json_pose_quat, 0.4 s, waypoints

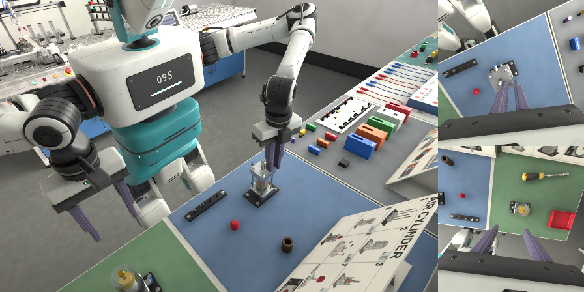R 304 -288 233, 0 0 -100, -8 -100 0, 71. L 405 156 136, 0 0 -100, 33 94 0, 16. Base. Camera 696 -318 684, -57 51 -65, 71 70 -7
{"right": {"position": [0.304, -0.288, 0.233], "rotation": [0.000, -0.999, 0.042, 0.000], "gripper": 0.071}, "left": {"position": [0.405, 0.156, 0.136], "rotation": [0.001, -0.170, -0.985, -0.001], "gripper": 0.016}, "base": [0.000, 0.000, 0.000]}

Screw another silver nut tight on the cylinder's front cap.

{"left": {"rotation": [0.002, 0.266, -0.964, 0.000]}}
